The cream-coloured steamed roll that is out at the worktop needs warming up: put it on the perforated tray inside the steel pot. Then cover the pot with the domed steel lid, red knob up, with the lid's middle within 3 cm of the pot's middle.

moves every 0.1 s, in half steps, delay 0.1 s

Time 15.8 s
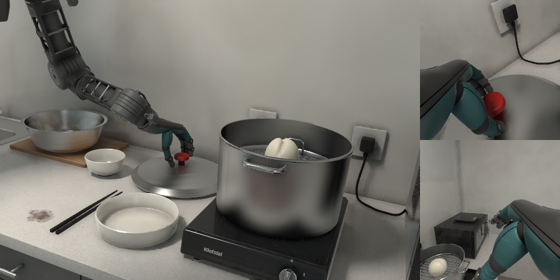C518 R461495411558571540580459456096t515488623i521606624m504606625r487607622e341521375 L487607533531595499437520425056t515488625i521418625m504416625r487416622e393558580

Li500498500
Lt500504500
hold
Lt500489500i500512500m500512500r500512500
Li500512500
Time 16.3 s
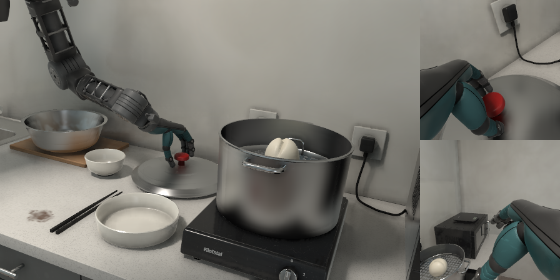C518 R461495411558571540580459456096t515488623i521606624m504606625r487607622e341521375 L487607533531595499437520425057t515489625i521417626m504417625r487416622e393558580

Li500512500m500512500r500513499
Lt500489500i500502500
Lt500491500i500500499m500505500r500506500
Lt500501500i500502500r500506500
Lt501487496i500515497m500505498
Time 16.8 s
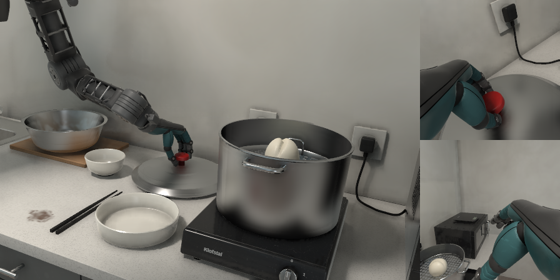C518 R461495411558571540580459456096t515488623i521606624m504606625r487607622e341521375 L487607533531595499437520425032t515475625i521426626m504432626r487433622e393558580

Lt503471488i499525493m500508496
L498494500t505458480i499529489m500511495
L500476498t504469487i499525491m500507497
L504452501t504475491i499528491m500505499r500501500
L504436499t505474490i497532489m501504499
